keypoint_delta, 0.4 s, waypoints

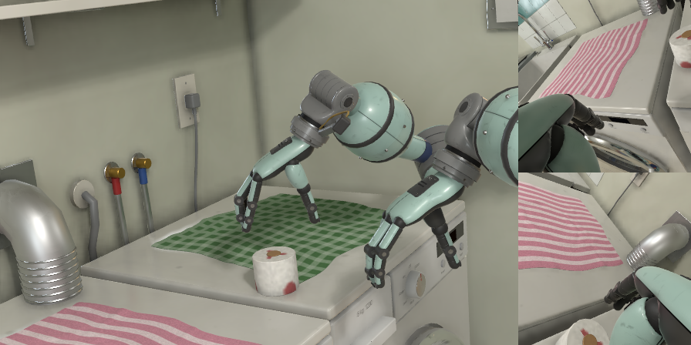R -5 380 1219, 0 100 1, -100 0 -5, 96, tips 15 -8 124, 21 102 125, 4 102 126, -13 103 122. L 174 407 1027, 0 100 0, 98 0 19, 96, tips 15 12 123, 21 -106 124, 4 -106 125, -13 -107 122. Camera 501, -2 24 97, 99 10 0

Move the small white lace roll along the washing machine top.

R487547505505500499495501501t500500500i500500500m500500500r500500500 L500501500
